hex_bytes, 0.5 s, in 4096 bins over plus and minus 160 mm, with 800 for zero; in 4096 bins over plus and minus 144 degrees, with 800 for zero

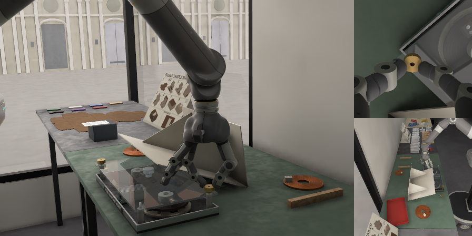R 67 351 976, 1 100 1, -94 1 35, 15, tips 0 -21 175, 30 107 170, 0 17 176, -30 112 167. Base. Camera 1292, -1 19 98, 100 4 0

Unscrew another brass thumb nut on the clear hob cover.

7E38047D48017FD7F4FFF80080C7FA80081A7F38008008008008107F0800800800
